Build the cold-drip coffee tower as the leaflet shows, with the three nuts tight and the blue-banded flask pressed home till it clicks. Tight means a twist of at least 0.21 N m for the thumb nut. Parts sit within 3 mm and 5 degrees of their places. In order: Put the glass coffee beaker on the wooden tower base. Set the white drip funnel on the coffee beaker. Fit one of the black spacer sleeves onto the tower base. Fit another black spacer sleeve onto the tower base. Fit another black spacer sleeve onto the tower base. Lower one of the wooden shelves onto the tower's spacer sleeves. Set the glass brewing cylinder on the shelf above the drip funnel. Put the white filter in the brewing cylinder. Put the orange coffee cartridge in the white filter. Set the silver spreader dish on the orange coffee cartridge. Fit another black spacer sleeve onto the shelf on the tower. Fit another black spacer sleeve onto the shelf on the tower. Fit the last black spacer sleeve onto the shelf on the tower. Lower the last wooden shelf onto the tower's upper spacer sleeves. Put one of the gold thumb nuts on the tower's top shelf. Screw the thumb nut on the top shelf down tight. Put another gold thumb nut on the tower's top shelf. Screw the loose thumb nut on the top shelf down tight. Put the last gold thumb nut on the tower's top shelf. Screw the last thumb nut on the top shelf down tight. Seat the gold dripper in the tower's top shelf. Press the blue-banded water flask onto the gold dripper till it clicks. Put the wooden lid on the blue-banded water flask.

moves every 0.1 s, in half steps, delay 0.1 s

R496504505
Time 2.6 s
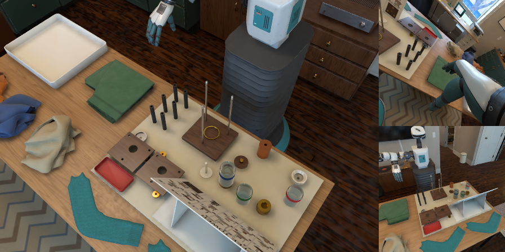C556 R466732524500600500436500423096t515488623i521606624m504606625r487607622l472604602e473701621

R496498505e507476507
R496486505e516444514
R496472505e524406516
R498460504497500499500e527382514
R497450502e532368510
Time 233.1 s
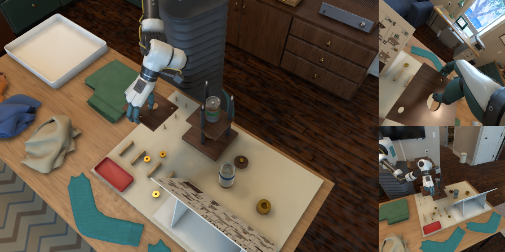C556 R456722415494600501437497422054t516513625i524581626m506581625r489542556l478542551e459721499

R612488522500500494500
R612492526498500496500
R610498532498500496500
R609504538
R601506540500502498500
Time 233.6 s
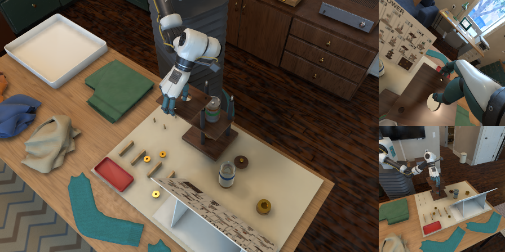C556 R486719421499600500438500422054t516513625i524581626m506581625r489542556l478542551e483718503

R591508539
R564518527
R534524515
R512518506
hold
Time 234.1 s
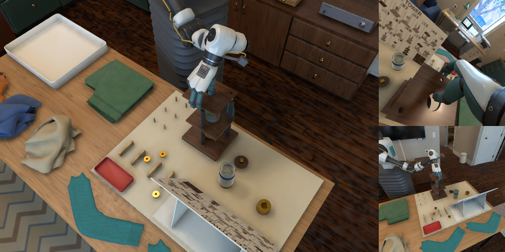C556 R505723428500600500437500422054t516513625i524581626m506581625r489542556l478542551e496718510

hold
hold
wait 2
R504498504
R504496506
hold
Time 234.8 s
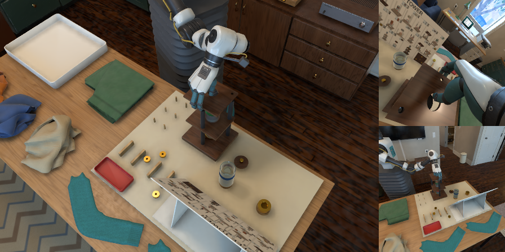C556 R506723428500600500437500422054t516513625i524581626m506581625r489542556l478542551e496718511

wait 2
R502502502
R502504502
R502506502500502498500
R502508504
R500510504500500500500
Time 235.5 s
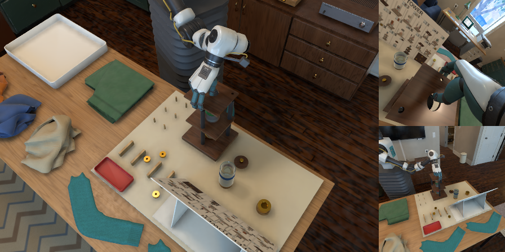C556 R506724428500600500437500422054t516513625i524581626m506581625r489542556l478542551e496718511

R500512504
R500512504
R500512504
R502512504
R502508502
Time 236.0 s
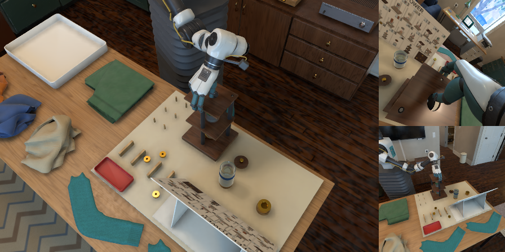C556 R506727429500600500437501422054t516513625i524581626m506581625r489542556l478542551e496720512

hold
R500500502
hold
hold
R500504504
R500510504
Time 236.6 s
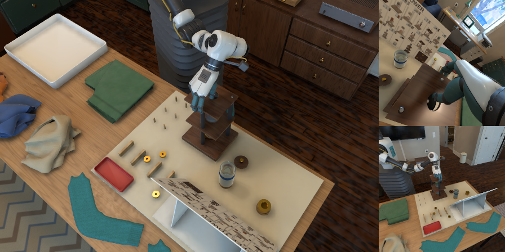C556 R506728429500600500437501422054t516513625i524581626m506581625r489542556l478542551e496721512

R500516504t502524495i498488498
R502516504
R502512504
hold
hold
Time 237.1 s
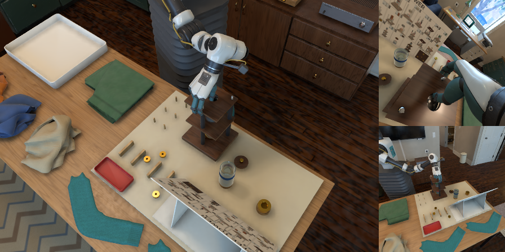C556 R506731429500600500437500422054t516513624i523582625m506581625r489542556l478542551e495722513

Rt502522496i499489499m500489498r500501500
Rt501510499i500495500m500495499
Rt500499500i500501500m500501500r500499500
Rt500497500i500503500m500503500r500499500
Rt500496500i500504500m500504500
Rt500490500i500509500m500509500r500499502l500499501
R500502502t499492500i500506500m500506500r500499504l501498505
Rt499495500i500503500l500499503
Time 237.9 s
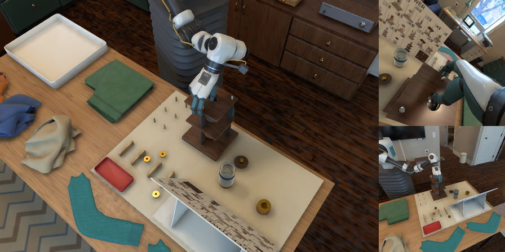C556 R506731429501600500437501422064t516508624i524587625m506587625r490542557l478542551e495722513

R500500502t499500500r500499506l501499505
R496480500500498500500i500499500m500499500l501499504
R492456498500494500500t500503500i500498500m500498500r500499505l501499505
R476448490502486500500t500505500l501499502
R458458477504474500500t500502500r500500502l500500501
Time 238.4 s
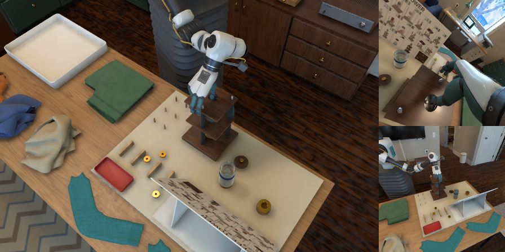C556 R505727428501600500438501421071t515504624i523590625m506590625r490540564l479539558e495720511

R440474467504464502500t500505500i500498500m500498500
R433492465504462502500t500501500i500499500m500499500
R427512463504462504500t500504500i500495500m500495500
R427530465502462504500t500501500i500499500m500499500
R424548469502462504500t500508500i500496500m500496499r500500499l501500499
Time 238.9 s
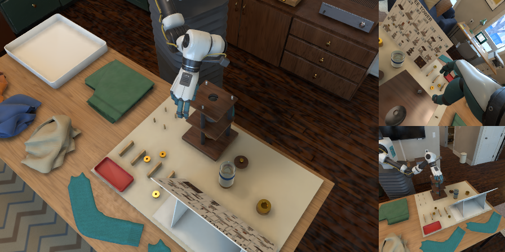C556 R490722419498600504464503407064t515508624i523587625m506587626r490540566l478539559e481719503

R424558471502462502500t500505500i500495500m500495500r500501500l501500500
R430570477504462500500r500501500
R436582485504462500500t500504500i500495500m500495500
R442594491502462500500i500495500m500495500
R450600497502464496500t500504500i500495500m500495500
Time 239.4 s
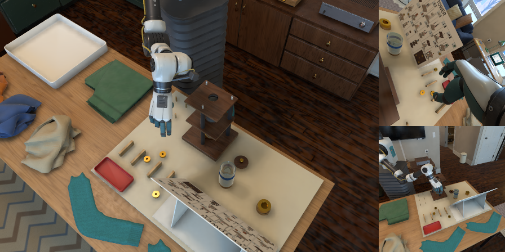C556 R471739412494600507499507400051t515515624i523580625m506580625r490541566l479539559e457725503

R460606503502464494500t500505500m500497500r500500499l500500499
R468612510500462494500t500499500i500499500r500499500l499500500
R482614512496464492500t499500500l500500501
R494616514494464492500t500499500l500500501
R506608516492468492500
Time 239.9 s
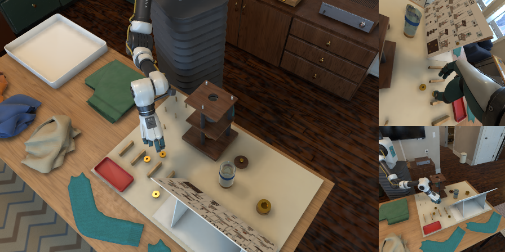C556 R461767412496600506533507406043t515518624i523576625m506576625r490540566l478539559e440731510

R512590514490474494500
R510558510494484496500
R506524506
hold
hold
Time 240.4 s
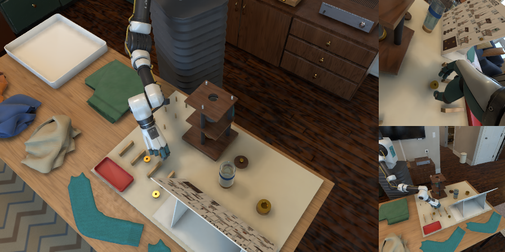C556 R462786415500600501551501414043t515518624i523576625m506576625r490540566l478539560e439734513

R502518500
R504534500
R506540500
R504534500498498500500
R504520502
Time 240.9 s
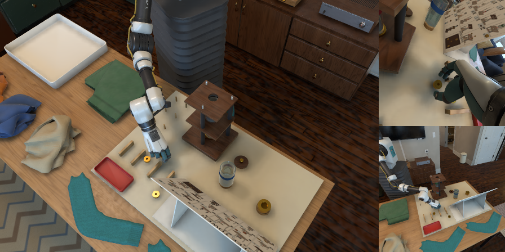C556 R463791414500600501551501414043t515518624i523576625m506576625r490540566l478539560e441734513

R502508502500500500500
hold
Rt500505500i500495500m500495500
hold
Ri500495500m500495500
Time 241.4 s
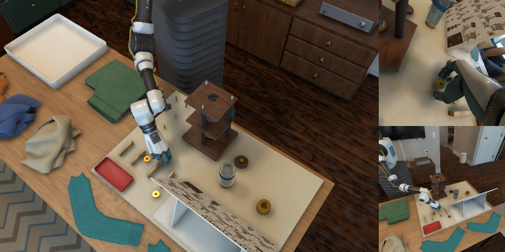C556 R463794414500600500552500414041t515519624i523575625m506575625r490540566l478539560e442734513

Rt500504500i500495500m500495500
Rt500504500i500495500m500495500
R500502500t500504500i500494500m500495500
Rt500505500i500494500m500495500
R500502502t500505500i500493500m500495500
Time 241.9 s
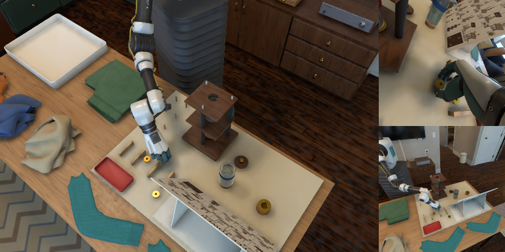C556 R463794414500600500552500414028t515525625i524569626m506566625r490540566l478539560e442734513

Rt499500500i500493499m500495500
Ri500492499m500500499
Rt500503499i500497499m500498499
Rt501512497i499497499m500496498r500501499l500500499
Rt502518496i499495498m500493498r500500497l501500497
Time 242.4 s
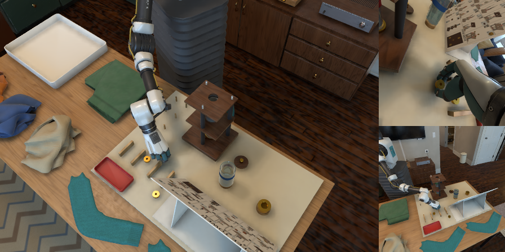C556 R463794414500600500552500414023t515525625i524562626m506564625r490540566l478539560e442734513

Rt502521495i498492498m500491497
Rt502519495r500500497
R502496500t502518495i498491497r500500497l501500497
R508472498500498500500m499490496
R518440496498496500500r500500497
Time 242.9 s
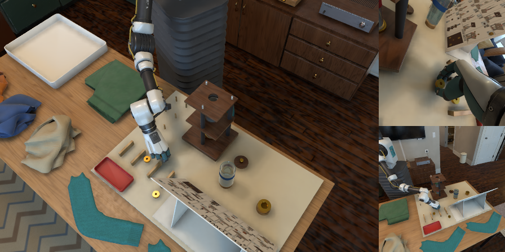C556 R463793414500600501552500414020t515528625i524563626m507564626r490540562l479539557e442734513

R536414497498490498500r500500497l500500498
R550406497500486498500
R554398495500486498500m500492497r500501497l500500498
R554398495500486498500
R552398495502484496500
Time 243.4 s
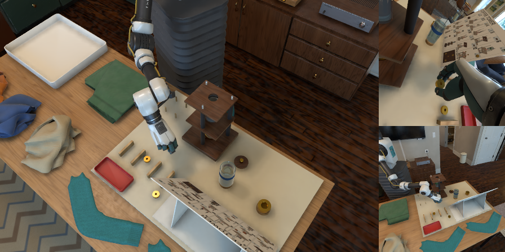C556 R472772413501600500559499419019t516528625i524562625m506563625r490540558l479539553e443732510

R550398495502484496500r500501499l500501499
R550396497502482496500
R550398499504482496500
R554398501504482496500r499501499l500501499
R560404507504480498500
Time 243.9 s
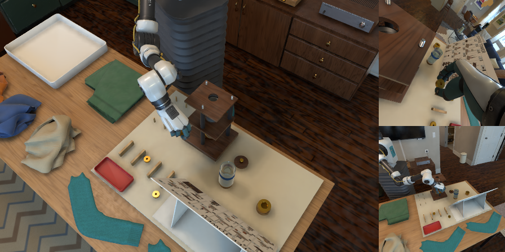C556 R485745412504600502570498429019t516528625i524562625m506563625r490541557l478540552e451723501

R570412515502478498500
R580418525500478500500
R587436535500480502500
R595450545500482504500
R595468555498486504500
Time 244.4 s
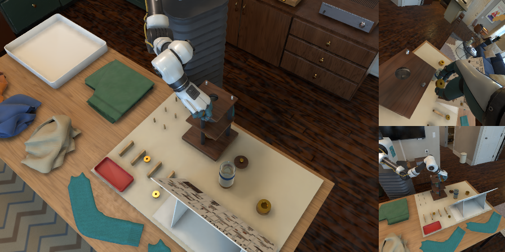C556 R504723416504600504583499444019t516528625i524562625m506563625r490542556l478541551e467712495

R593480563496488504500
R585492567496492504500
R575500567494496504500
R551516551
R528524530
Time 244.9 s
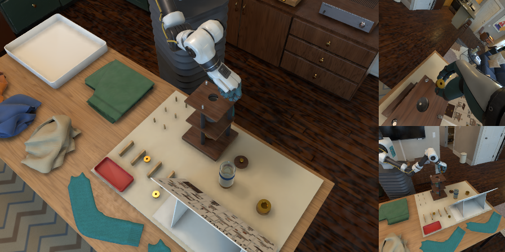C556 R527718431500600501587500451019t516528625i524562625m506563625r490542556l478541551e485716502

R508520512
hold
hold
Rt500518495r500501500l500501500
R502500504
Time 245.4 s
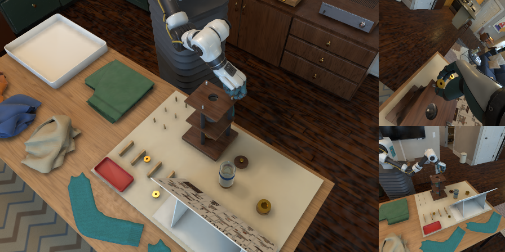C556 R531722435500600500587500451019t516528625i524562625m506563625r490542556l478541551e488719506

R502502506498500500500
R502506508496500500500
R502510508
R500512506
R500512504
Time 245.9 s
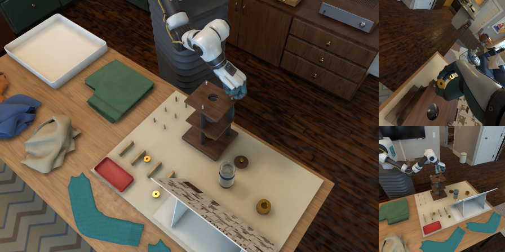C556 R531723436500600499587500451019t514528625i524562625m506563625r490543556l478542551e488720507

R500512502
R502512504
R500512504
R500512504t502518495
R500508502
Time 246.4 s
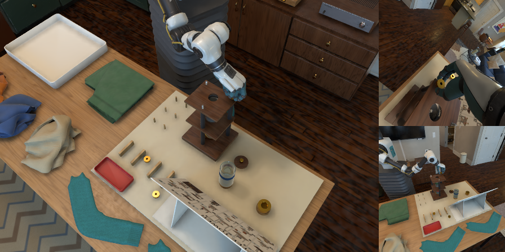C556 R531726436500600499587499452019t514528625i524562625m506563625r490543556l478542551e487722508

hold
hold
R500500502502500500500
R500500500502508500500
R500500500502546500500t502516495i499492498
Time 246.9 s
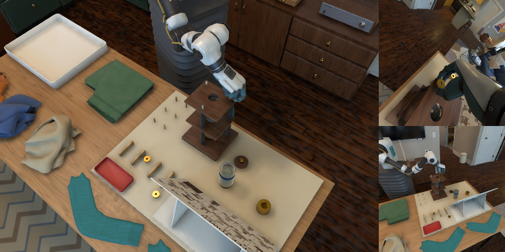C556 R531727436500600500587500451019t515528625i524562625m506563625r490543556l478542551e487722508

R500500502500586500500m500493497
R500500502500608500500
R500500502500614502500
R500502502500614502500i498493498
R500500504500614502500
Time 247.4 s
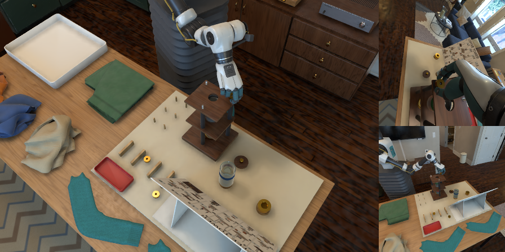C556 R531727436501600501523501403020t515528624i524562626m506563625r490543556l478542551e499724518

R500500504500612502500
R502502504500610504500
R502500504500608502500t501517495i498491497m500492497
R502500502500600502500t501515496i499492498m500493498
R500502504498574500500t501507498i499496499m500496499
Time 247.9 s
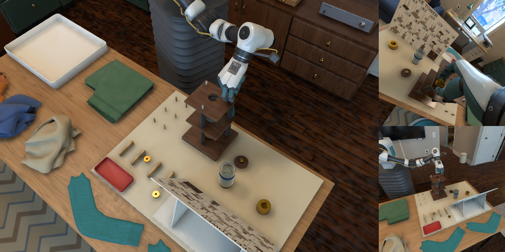C556 R531727436500600500431500428020t515529624i524563626m506564625r490543556l478542551e510713518

R500504504498538500500t501499500i500501500m500500499
R500504504500486500500t501497500i500503500m500502500
R500504502502440500500t501495500i500505500m500504500
R500504502502412500500t501495500i500507500m500505500r500498502l500499501
R500502502500400500500t500498500m500505500r500498506l501498505
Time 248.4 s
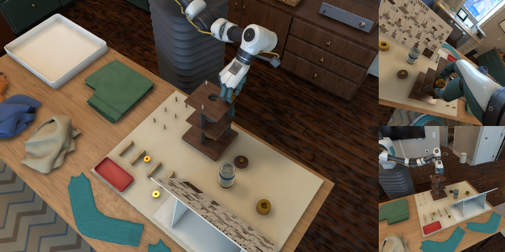C556 R531727436500600500433500426027t515525624i524567626m506567625r490543556l478542551e511710517

R500500504500394498500i499502500m500502500r500500505l500499503
R498500504498392500500r500500503l501499505
R498500502498390500500r500500502l500500503
R500500502500390500500r500500502
R500500502500388500500r500500503l500500502
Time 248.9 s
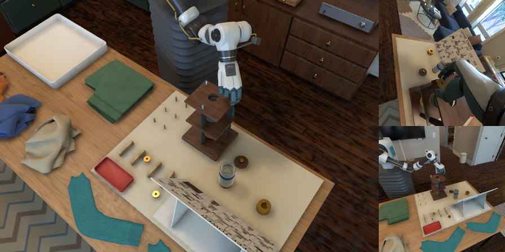C556 R531727436500600500524500403032t515523624i523570626m506570625r490541562l478540557e502724521

R500502504500390500500
R500500504500390498500r500500502
R500500504502390498500
R500500502502390500500t500505500i500494500m500495500r500499502l501499501
R500500502502392500500
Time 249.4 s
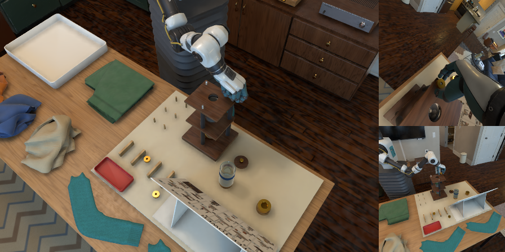C556 R531728436499600500595501469031t515524624i523570626m506570625r490541565l478540559e486722507

R500500504502408498500i500493500m500495500
R500498504502442498500t500501500i500498500m500499500
R500498504500486498500t501513497i499493498m500495498r500500498l500500499
R500500504500542500500t502524491i499488495m500490495r500500497l500500497
R500500504500582500500t502531488i498485494m499487494l501500497
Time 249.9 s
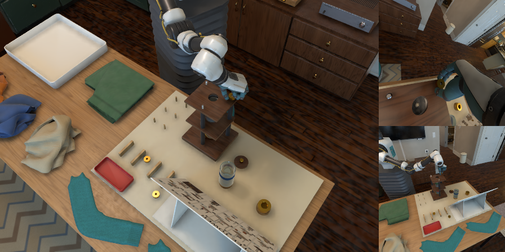C556 R531727436500600500598500517021t516528624i523564626m506564625r490540565l479539559e485708497

R500500502500602500500t503528489r500500497
R502500502500608500500t504529489i497484495m499486495r500500497l501501497
R502500502500610500500m500486494
R502500502500610502500t504528490m500487495r500500497
R500500502500610502500t504526490i498486495m500488495r500501497l500500498
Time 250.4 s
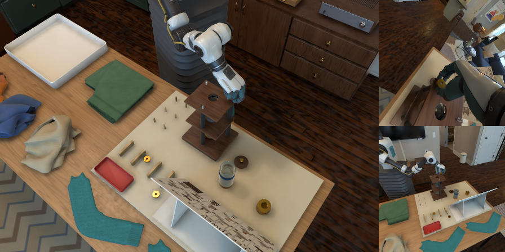C556 R531728436501600501572500431019t514529624i524563626m505563625r490540561l479540555e489724511

R500500502500610502500t504523492i498487496m500490496l500500498
R500500502500612502500t504521493i498489496m501491496r500501497l500500498
R500500504500610504500t503519494m501492497l500501498
R500500504500608504500t503518494i498490496m500493497r500501498
R502500502500610502500t502517495i498490497
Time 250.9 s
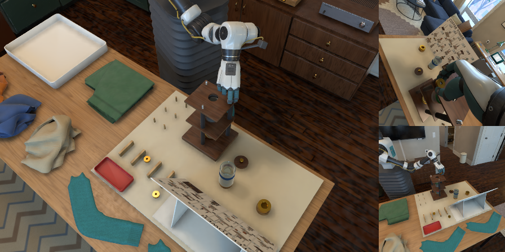C556 R531727436501600500480501402019t515529624i524563626m506564625r490541557l479541552e505722522

R502500502500606502500t502518495r499501499l500501499
R500500502500600502500t502517495l500501500
R498498504500570502500t501507498i499496499m500497499r500501500
R498498504500534500500t501499500i500501500m500501500r501500500l500499500
R500498504500482498500t501497500i500503500m500503500
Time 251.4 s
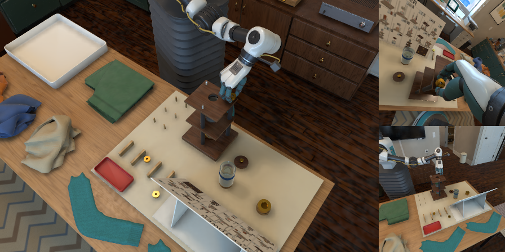C556 R531727436499600500416500446020t515528624i524563626m506564625r490542556l478542551e512706515

R500500504500438498500t501496500i500505500m500505500r500499500
R500502504500410500500
R500502502500398500500m500502500
R500502500500392500500i500502500r500498503l501500501
R498502500498392500500r500499506l501499505
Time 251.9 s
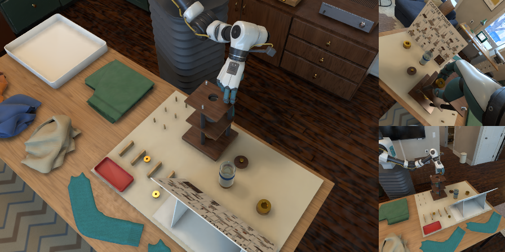C556 R531727436501600501467501406030t515524624i525569626m506569625r490541556l478541551e508717521

R500502502498390500500m500501500
R500500504500390500500r500500503l500499503
R500500504500390500500i499500499r500500502l500499504
R500500504500390500500r500500502l500499504
R502500502500390498500i499500500
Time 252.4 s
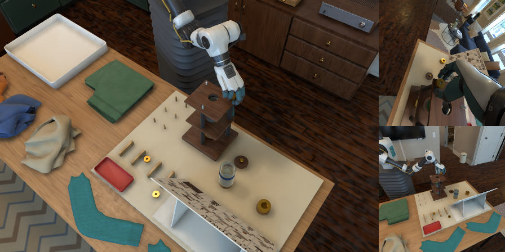C556 R531728436499600500562500421031t515524624i524570625m506570625r490540563l478539557e495725516

R502500502502390498500r500500502
R500502504502392500500t500504500i500497500m501496500r500500502
R500500502502394500500i500495500
R500498502502410498500m500496500
R500498504502446498500t499499500i500496500m500496500
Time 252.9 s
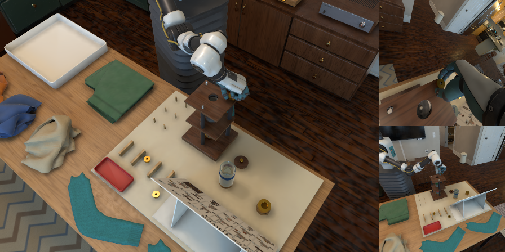C556 R531728436499600500600501508025t516526624i523566625m507567625r490540566l478539559e485714500

R500500504500494498500t499500500i500498500m500498500
R500500504500546500500t500510498i500496499m500497499r500500499l501501499
R498502504500584500500t502521494i499493498m499493497r500500497l501501498
R500502506500604500500t503528490i498487496m499489495l501500497
R502502504500608500500t504528489i498486495m499487494r500500497l500500497
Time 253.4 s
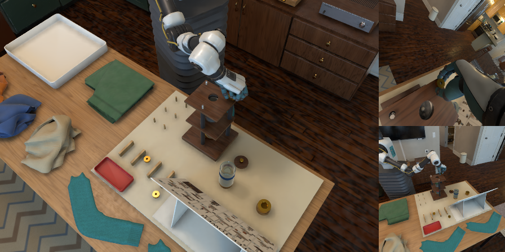C556 R531727436500600500598500481020t514529624i524564625m506564625r490540564l479540558e484716501

R504502504500610500500i498485495r500500497
R504500502500612502500t505528489i497484494m500486494l500500498
R504500502500610502500r500500497l501501498
R502502502500610502500l501501498
R502502502500610502500t505528490i498485495m500487495r500501497l500501498
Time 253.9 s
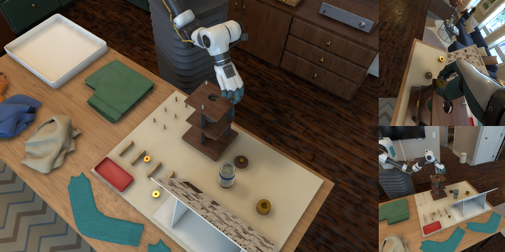C556 R531727436501600501538500407019t514530624i523563625m506563624r491540560l479540554e496725517

R502500502500610504500
R502500502500610504500t505526490i498486495m499488495r499501498l500500498
R502500502500610502500
R502502502498606502500t504523492i497488496m499490496r499501499l500501499
R500500502500596502500t504522492l500501499
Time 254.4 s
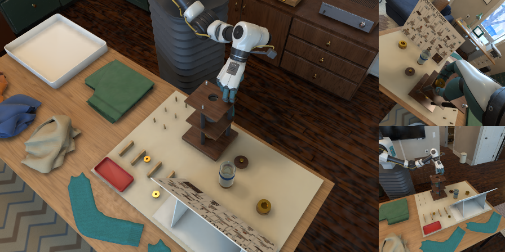C556 R531727436501600500443501418019t514529624i524563625m505563624r490541557l479540552e509716520

R500500502500566502500t504522493i498489497r500502499
R500500502500528502500
hold
hold
R500500502502504500500t503513496i499493498m500494498
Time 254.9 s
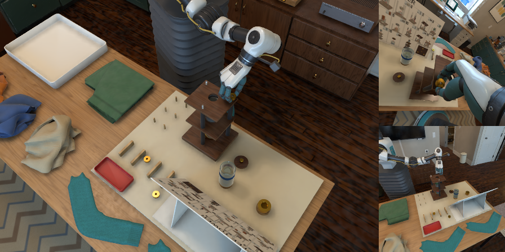C556 R531727436500600499416500446019t514529624i524564625m505563624r490543556l478541551e512705515

R500500502500502500500t500502500i500499500m500499500
R500500502500468500500t500498500i500502500m500502500
R500502504500430500500t500497500i500504500m500504500
R500502504500408500500t500496500i500505500m500505500
R500502504500398500500
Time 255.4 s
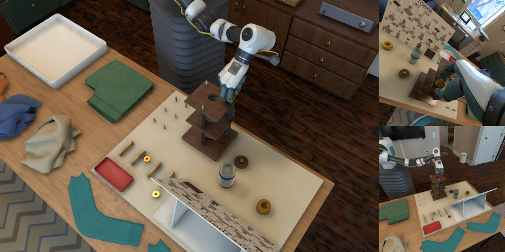C556 R531727436501600500437501422025t514526624i524567625m505566625r490543556l478541551e510711517

R500500504500392500500t500498500r500499502l500499501
R498500502498390500500m501501500r500497503l501497503
R500500502498390500500t501500500r500498506l500498505
R500502502500390500500r500499504
R500500502500388500500r500500503l500500502
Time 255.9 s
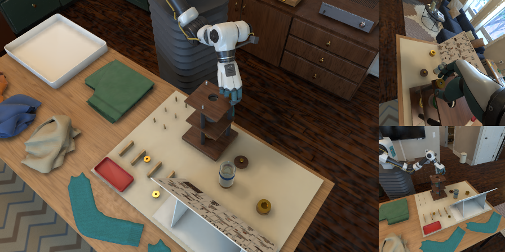C556 R531727436500600500530500405031t514524624i524569626m506569625r490540560l478539555e501724520

R500502502500390500500r500500502l501500502
R500500502500392500500m500501500r500500502
R500500502502390500500t500501500i500498500m500499500r500500504l501500503
R500500504502390500500t500505500i500494500m500496500
R500500504502394498500l500500502
